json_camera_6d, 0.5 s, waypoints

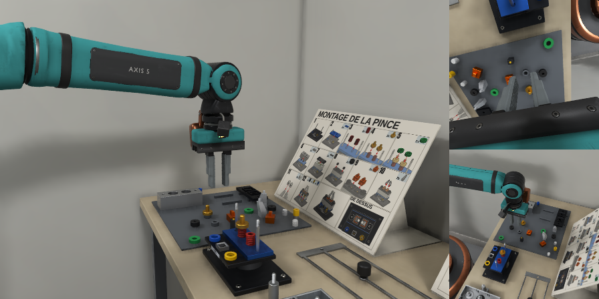R -14 72 839, 1 98 19, -93 8 -37, 23. Camera 364, -1 -98 -19
{"arm": {"position": [-0.014, 0.072, 0.839], "rotation": [0.378, 0.174, -0.909, -0.926, 0.079, -0.369], "gripper": 0.023}}

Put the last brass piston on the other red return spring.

{"arm": {"position": [-0.044, 0.105, 0.932], "rotation": [0.378, 0.182, -0.908, -0.926, 0.082, -0.369], "gripper": 0.023}}
